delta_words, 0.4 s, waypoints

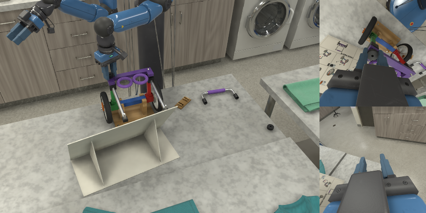R -579 647 1093, -61 43 -67, -74 0 67, 40. L -208 797 1055, -1 100 1, 73 0 68, 28. Base. Camera 1062, 0 68 73, 100 0 0

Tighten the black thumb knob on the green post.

R right 0 L up 3 tipaway 0 close 10 B500500500
